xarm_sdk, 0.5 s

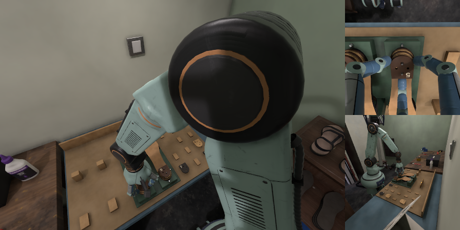R 308 149 83, -1 0 -100, 50 86 -1, 46, tips 0 -32 146, 27 15 146, -27 15 146. Base. Camera 43 167 676, 63 -38 -68, -52 -86 0
arm.set_servo_cartesian([307.8, 149.5, 83.1, -179.4, -0.5, 149.8])
arm.set_gripper_position(274)
arm.move_thumb(0.0, -31.8, 146.4)
arm.move_index(26.7, 15.0, 146.4)
arm.move_middle(-26.5, 14.6, 146.1)
base.move(0.0, 0.0, 0.0)

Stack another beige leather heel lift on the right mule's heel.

arm.set_servo_cartesian([308.1, 148.1, 84.1, -179.4, -0.5, 149.8])
arm.set_gripper_position(343)
arm.move_thumb(0.0, -36.3, 146.4)
arm.move_index(31.7, 18.5, 146.4)
arm.move_middle(-31.5, 17.6, 146.1)
base.move(-0.1, 0.0, 0.0)
